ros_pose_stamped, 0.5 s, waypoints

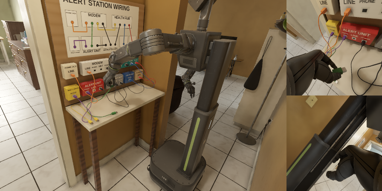R 52 -117 857, -45 35 -82, -57 60 56, 17, tips 13 19 105, 12 60 106, 5 37 63, -8 34 55, -18 33 50. L 367 475 1007, 5 -45 -89, -49 -79 37, 5, tips 14 -27 105, 13 -50 105, 5 -38 52, -9 -36 47, -18 -35 43. Base. Camera -367 1019 1386, 58 -69 -44, -74 -67 7
right_pose: {position: {x: 0.0524, y: -0.1173, z: 0.8566}, orientation: {x: 0.366, y: -0.882, z: -0.259, w: 0.147}}
right_gripper: {position: 0.0166}
right_thumb: {thumb_x: 0.0128, thumb_y: 0.0193, thumb_z: 0.1047}
right_index: {index_x: 0.0124, index_y: 0.0602, index_z: 0.1056}
right_middle: {middle_x: 0.0052, middle_y: 0.0367, middle_z: 0.0626}
right_ring: {ring_x: -0.0083, ring_y: 0.0342, ring_z: 0.0550}
right_little: {little_x: -0.0179, little_y: 0.0330, little_z: 0.0498}
left_pose: {position: {x: 0.3671, y: 0.4751, z: 1.0072}, orientation: {x: 0.942, y: -0.243, z: 0.083, w: 0.218}}
left_gripper: {position: 0.0045}
left_thumb: {thumb_x: 0.0135, thumb_y: -0.0269, thumb_z: 0.1046}
left_index: {index_x: 0.0132, index_y: -0.0499, index_z: 0.1055}
left_middle: {middle_x: 0.0054, middle_y: -0.0381, middle_z: 0.0524}
left_ring: {ring_x: -0.0089, ring_y: -0.0358, ring_z: 0.0468}
left_little: {little_x: -0.0184, little_y: -0.0349, little_z: 0.0431}
base: {forward: 0.0000, left: 0.0000, turn_left: 0.000}

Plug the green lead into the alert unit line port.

right_pose: {position: {x: 0.0525, y: -0.1173, z: 0.8566}, orientation: {x: 0.366, y: -0.882, z: -0.260, w: 0.146}}
right_gripper: {position: 0.0165}
right_thumb: {thumb_x: 0.0129, thumb_y: 0.0191, thumb_z: 0.1047}
right_index: {index_x: 0.0122, index_y: 0.0598, index_z: 0.1056}
right_middle: {middle_x: 0.0051, middle_y: 0.0362, middle_z: 0.0624}
right_ring: {ring_x: -0.0083, ring_y: 0.0344, ring_z: 0.0550}
right_little: {little_x: -0.0179, little_y: 0.0331, little_z: 0.0495}
left_pose: {position: {x: 0.4264, y: 0.4798, z: 0.9545}, orientation: {x: 0.973, y: -0.034, z: 0.220, w: 0.058}}
left_gripper: {position: 0.0000}
left_thumb: {thumb_x: 0.0145, thumb_y: -0.0439, thumb_z: 0.0987}
left_index: {index_x: 0.0158, index_y: -0.0328, index_z: 0.0988}
left_middle: {middle_x: 0.0054, middle_y: -0.0382, middle_z: 0.0524}
left_ring: {ring_x: -0.0086, ring_y: -0.0356, ring_z: 0.0468}
left_little: {little_x: -0.0181, little_y: -0.0349, little_z: 0.0432}
base: {forward: 0.0000, left: -0.0001, turn_left: 0.000}
